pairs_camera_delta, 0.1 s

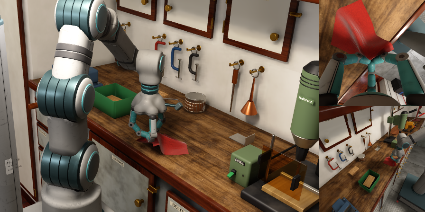R -42 114 1458, -5 91 41, -69 27 -67, 2, tips 0 -15 158, 12 6 160, -4 1 160. Camera 758, 5 -91 -41

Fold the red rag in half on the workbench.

position x=-31 y=+10 z=-14 rotation rx=-0.2 ry=+3.6 rz=+1.6 grip=-2 thumb thumb_x=+0 thumb_y=+6 thumb_z=-4 index index_x=-11 index_y=-5 index_z=-9 middle middle_x=+11 middle_y=-5 middle_z=-10
